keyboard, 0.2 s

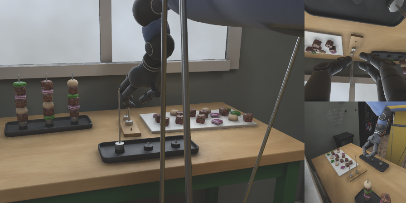R -44 273 1033, -25 73 64, -93 -1 -36, 19, tips 0 -21 175, 15 21 177, -15 21 177. Camera 414, 0 26 97, 100 -2 0

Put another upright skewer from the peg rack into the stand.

> d3 f3 w9 i5 q5 j2 z4 thumb 0 -3 1 index 0 2 1 middle 0 2 1
